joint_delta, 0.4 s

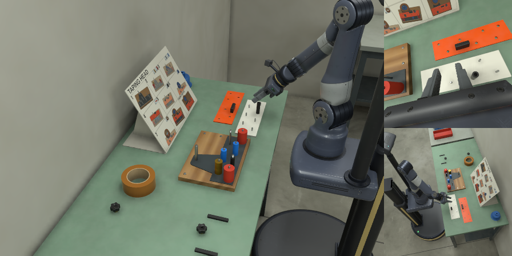R joints 42 6 133 77 28 70, 362 -135 122, 68 1 -74, 1 -100 0, 32. Torso joints 502. Base. Camera 167 1325 997, 26 -77 -58, -95 -31 -1

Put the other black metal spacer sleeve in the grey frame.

R584577500649482345500 B500500500
